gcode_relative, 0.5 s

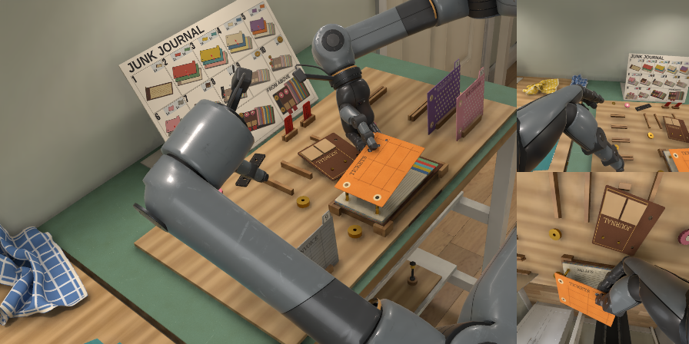R 439 17 901, -76 62 -18, 6 -22 -97, 0, tips 17 40 122, 24 52 124, 6 51 124, -13 49 121. L 503 377 1087, -2 -61 -79, -98 -12 12, 96, tips 17 13 122, 29 -106 123, 6 -107 125, -18 -107 121. Base. Camera 58 865 1581, 49 -63 -61, -84 -52 -14

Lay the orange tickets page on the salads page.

T1 G91 G1 X1.1 Y-1.1 Z-8.0 A0.5 B-0.5 C0.0 S0.0
